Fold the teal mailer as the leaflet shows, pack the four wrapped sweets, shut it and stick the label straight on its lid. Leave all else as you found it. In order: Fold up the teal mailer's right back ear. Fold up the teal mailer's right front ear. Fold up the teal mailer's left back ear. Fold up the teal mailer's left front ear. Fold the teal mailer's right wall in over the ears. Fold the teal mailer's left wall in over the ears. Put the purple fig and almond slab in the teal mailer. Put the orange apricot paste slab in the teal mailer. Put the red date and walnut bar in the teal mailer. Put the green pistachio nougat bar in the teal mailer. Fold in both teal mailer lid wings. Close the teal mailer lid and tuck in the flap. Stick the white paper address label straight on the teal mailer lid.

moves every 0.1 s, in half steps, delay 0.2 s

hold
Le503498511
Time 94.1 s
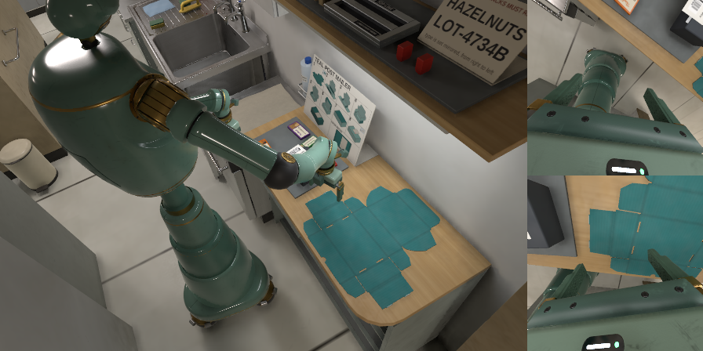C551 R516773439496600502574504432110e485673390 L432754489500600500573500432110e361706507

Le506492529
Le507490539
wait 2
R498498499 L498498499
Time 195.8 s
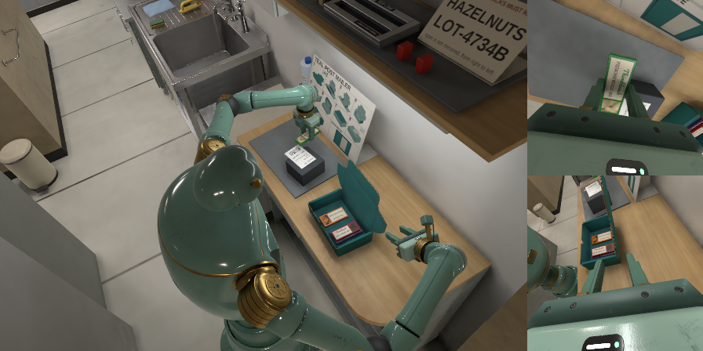C551 R564761391460557571590511542040e534747300 L505778506500600501556501417039e434721514

L505498368498520499500
L505496368498520499500
L507496367499518502500
L524498370499512502500
L540504375
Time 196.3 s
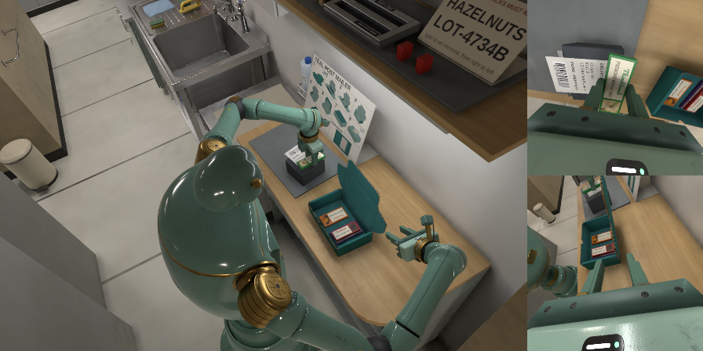C551 R564761391460558571590511542040e534747300 L506778471500600501541500409039e447724511

L551506379
L552508382e607520438
L548520384e594530428
L541534396
L524526437
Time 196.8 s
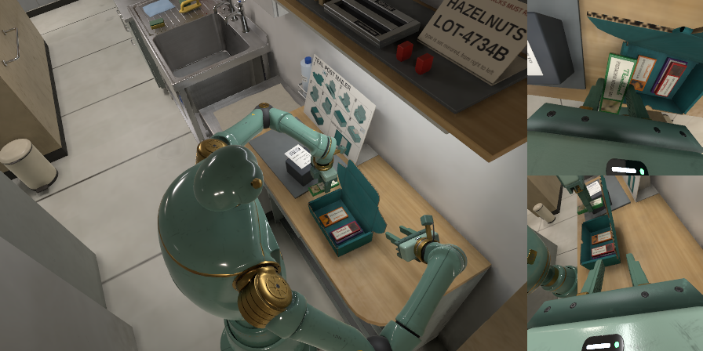C551 R564761391460558571590511542040e534747300 L517780439499600501538501407039e475730497

L507512476
hold
hold
hold
hold
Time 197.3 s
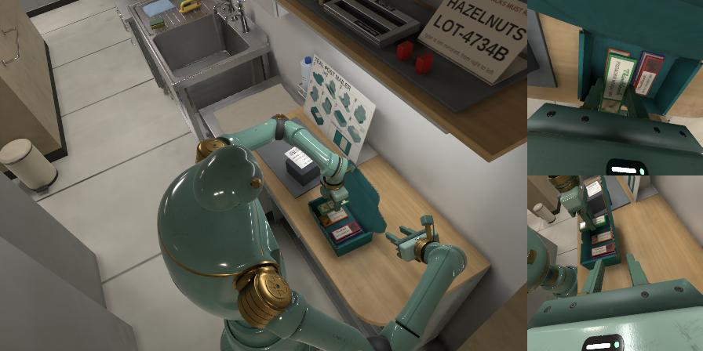C551 R564761391460558571590511542040e534747300 L521784428500600500538500407039e480732491

L500542500
L500582500
L498590499
L497568501
L497540501e484534492
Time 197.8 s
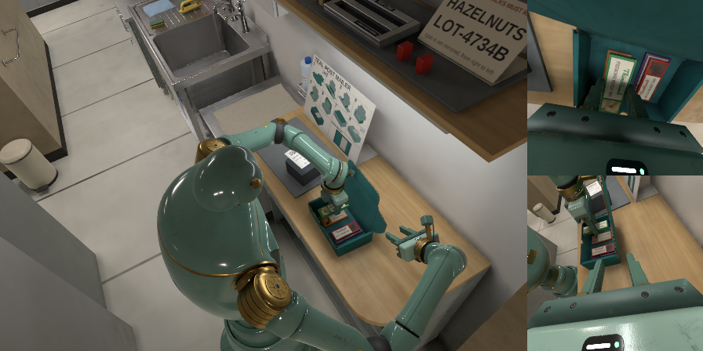C551 R564761391460558571590511542040e534747300 L522795428499600500537501407039e478741489

L497518501499500497514e490520497
L498506499501500498512
hold
L500498500500500500500
hold
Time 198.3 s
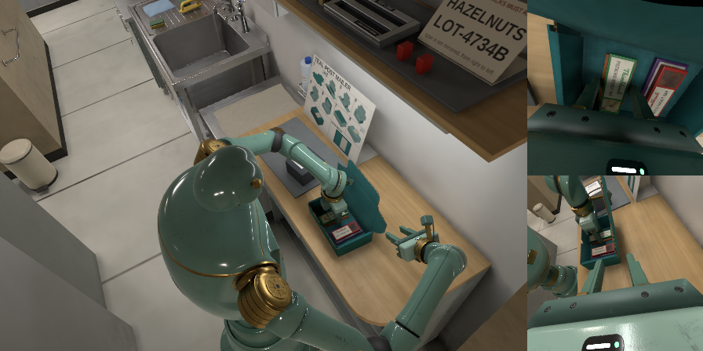C551 R564761391460558571590511542040e534747300 L521803428500600500537500407051e476745488

hold
hold
L497448501
L493396508500502500496
L484380527499506497500
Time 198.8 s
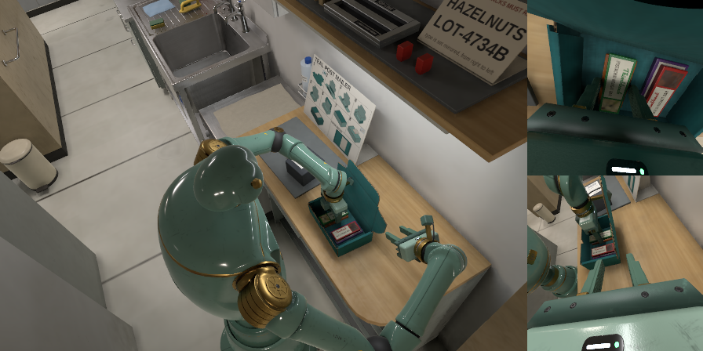C551 R564761391460557571590511542040e534747300 L521799428500600500538500407051e476743489

L473400549501516494479e472438551
L460434571501542482500e425476563
L451464585503570472483e380508568
L454478589499582467500
L464480583496582467500
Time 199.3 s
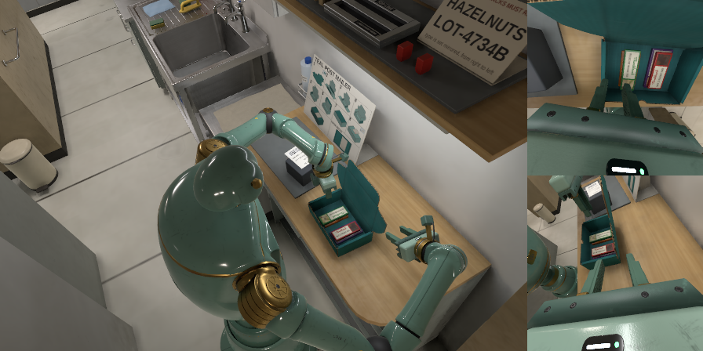C551 R564762391460557571590511542040e534747300 L513777443513599499509497400009e463732503

L484486570486580468500
L508490553476578470500
L522490548471576471500
L527488549468578472491
L529488550466576471500
